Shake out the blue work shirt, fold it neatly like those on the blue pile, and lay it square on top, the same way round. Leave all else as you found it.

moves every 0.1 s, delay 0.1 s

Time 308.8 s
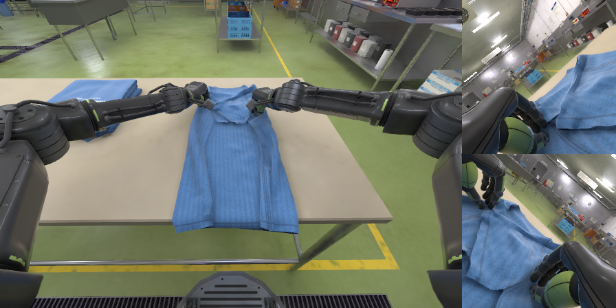C548 R524597392490594533472466590001t515540624i521556626m504556625r488557622l472559609e591544302 L475596406514587548475550417003t515462624i521444626m504444625r488444622l473442609e412550307 E500547

Le499522500
Rt500496501 Le499524498
Rt500495501 Le500522498
Le502523498
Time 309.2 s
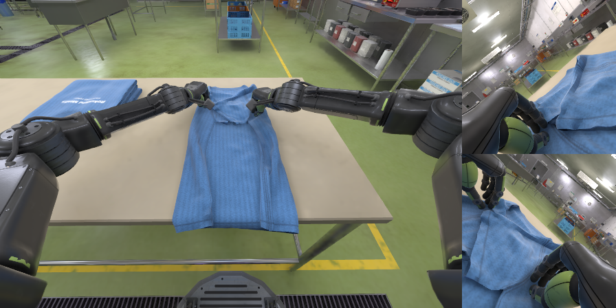C548 R524597392490594533472466590002t515539624i521556626m504556625r488557622l472559609e591544302 L475596406514587548475550417003t515462624i521444626m504444625r488444622l473442609e411559306 E500547

Le504526498
Le506526498
Rt500495501 Le507524498
Rt501495502 Le508522498
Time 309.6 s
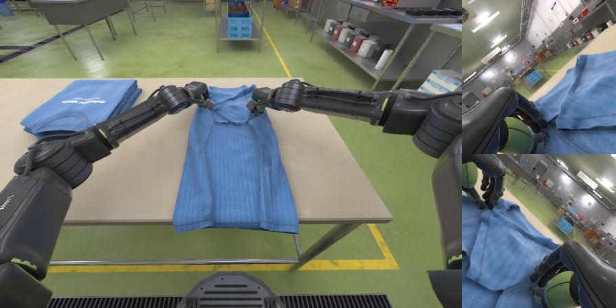C548 R524597392490594533472466590002t515538624i521556626m504556625r488557622l472559609e591544302 L475596406514587548475550417003t515462624i521444626m504444625r488444622l473442609e412570305 E500547

Le510523497
Le512523497
L500499502
Rt500495501 L501499506501499499500
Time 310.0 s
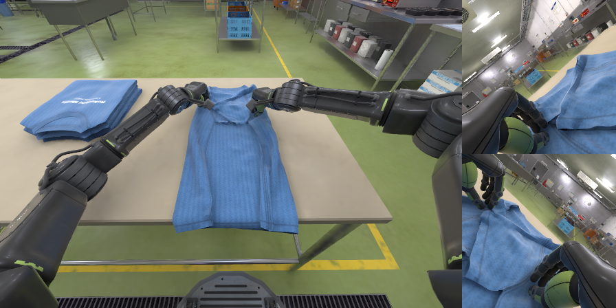C548 R524597392490594533472466590003t515538625i521556626m504556625r488557622l472559609e591544302 L475596406514587548475550417003t515462624i521444626m504444625r488444622l473442609e416580304 E500547

Rt500494501 L501498511502499499500
L501499515503499499500
L500499517503498500500
L500499517503498500500
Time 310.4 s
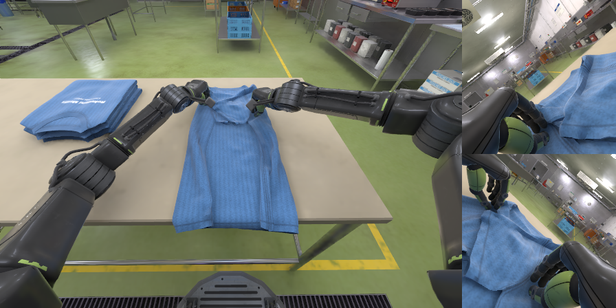C548 R524597392490594533472466590003t515538624i521556626m504556625r488557622l472559609e591544302 L475596412514585551477553418003t515462624i521444626m504444625r488444622l473442609e420580305 E500547

L500499518503498499500
L500499517504498499500
L501499517504498499500
L500499517503498499500
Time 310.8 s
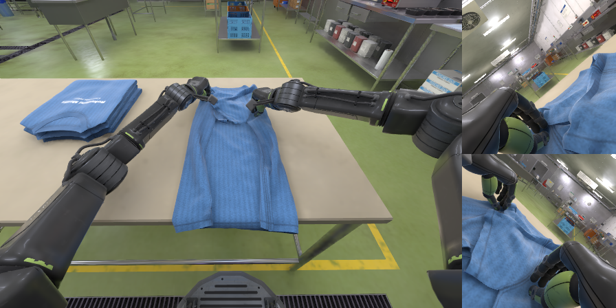C548 R524597392490594533472466590003t515538624i521556626m504556625r488557622l472559609e591544302 L475596421514582555480557420003t515462624i521444626m504444625r488444622l473442609e427578308 E500547

L499499517504498499500
L499499517504497499500
L499499517504497500500
L499500516504498500500
